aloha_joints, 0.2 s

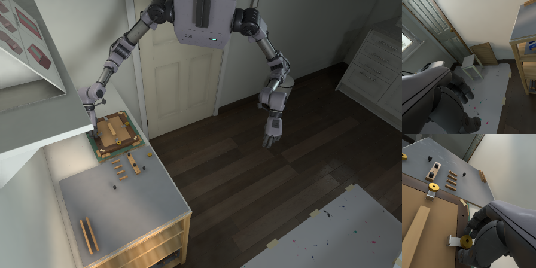R joints -9 43 81 65 -41 -35, 410 -521 62, 2 0 -100, 96 29 2, 29, tips 15 25 125, 22 69 125, 5 69 125, -11 40 65, -27 38 59. L joints -20 42 122 25 -59 24, 401 401 202, 0 -1 -100, -100 1 0, 34, tips 15 -23 124, 23 -71 125, 5 -71 125, -11 -40 66, -27 -38 60. Torso joints 709. Base. Camera 1288 117 1142, -68 -4 -73, -14 99 8
[-0.356, 0.736, 2.130, 0.439, -1.036, 0.421, 0.35, 0.015, -0.023, 0.124, 0.023, -0.071, 0.125, 0.005, -0.071, 0.125, -0.011, -0.040, 0.066, -0.027, -0.038, 0.060, -0.149, 0.744, 1.420, 1.132, -0.715, -0.602, 0.30, 0.015, 0.025, 0.125, 0.022, 0.069, 0.125, 0.005, 0.069, 0.125, -0.011, 0.040, 0.065, -0.027, 0.038, 0.059, 0.709, 0.000, 0.000, 0.000]

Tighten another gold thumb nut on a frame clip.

[-0.356, 0.736, 2.130, 0.439, -1.036, 0.421, 0.35, 0.015, -0.023, 0.124, 0.023, -0.071, 0.125, 0.005, -0.071, 0.124, -0.011, -0.040, 0.066, -0.027, -0.038, 0.059, 0.017, 0.765, 1.215, 1.431, -0.992, -1.189, 0.21, 0.015, 0.031, 0.125, 0.022, 0.064, 0.125, 0.005, 0.065, 0.125, -0.011, 0.040, 0.066, -0.027, 0.038, 0.060, 0.709, 0.000, 0.000, 0.000]
